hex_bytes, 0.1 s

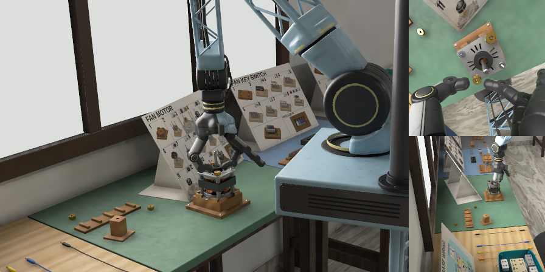R 4 591 1639, 0 100 0, 96 0 29, 27, tips 0 -27 158, 30 124 157, 0 24 160, -30 125 157. Base. Camera 1524, -2 29 96, 100 6 0

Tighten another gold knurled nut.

8028048257FE8007B9D2F800800800800800800800800800800800800800800800
